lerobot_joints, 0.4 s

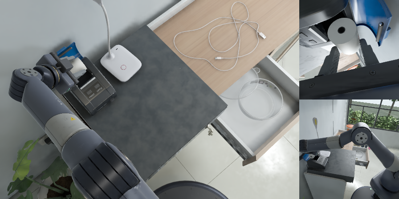R joints 41 60 46 -45 67 -66, 466 -539 986, -28 -61 -74, 70 -66 28, 43. Torso joints 512. Camera 209 -152 1833, 2 -33 -94, -100 -9 1
{"j1.pos": 40.7, "j2.pos": 60.3, "j3.pos": 45.9, "j4.pos": -44.6, "j5.pos": 67.2, "j6.pos": -65.8, "grip.pos": 39, "t1.pos": 512.2}

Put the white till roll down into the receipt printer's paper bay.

{"j1.pos": 41.0, "j2.pos": 63.0, "j3.pos": 43.6, "j4.pos": -44.1, "j5.pos": 68.2, "j6.pos": -68.3, "grip.pos": 31, "t1.pos": 512.2}
